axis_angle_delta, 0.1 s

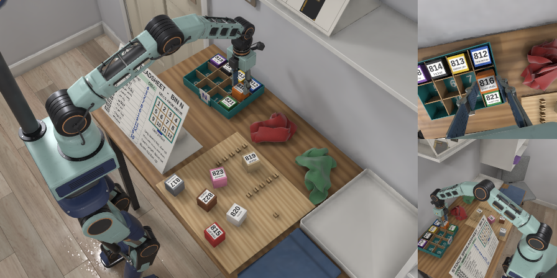R 677 20 897, 0 0 -100, 15 -99 0, 48. Base. Camera -92 -991 2251, 31 51 -80, 83 -56 -4

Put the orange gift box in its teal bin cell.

position: 0.0 0.0 -0.6; gripper: 4.4
